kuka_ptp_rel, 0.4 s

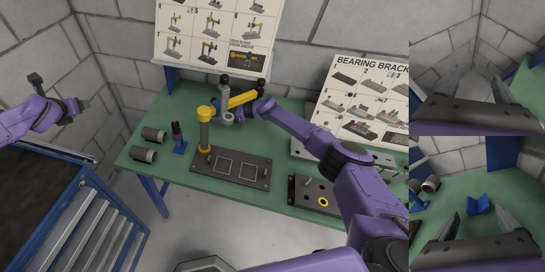R joints 59 35 107 48 133 54 -107, 699 -186 30, 45 80 -40, 87 -49 0, 82. L joints 107 59 62 99 34 51 55, 679 323 179, 79 6 -62, 8 -100 0, 70. Torso joints 754. Base. Head -11 52. Camera 123 -15 643, 60 -12 -79, -19 -98 0

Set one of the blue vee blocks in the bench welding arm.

R: PTP_REL {A1 1.90, A2 -4.76, A3 -1.26, A4 -4.59, A5 -1.52, A6 -0.60, A7 1.99}
R: GRIP(62.4)
L: PTP_REL {A1 0.03, A2 -0.06, A3 0.00, A4 0.04, A5 -0.06, A6 0.11, A7 0.03}
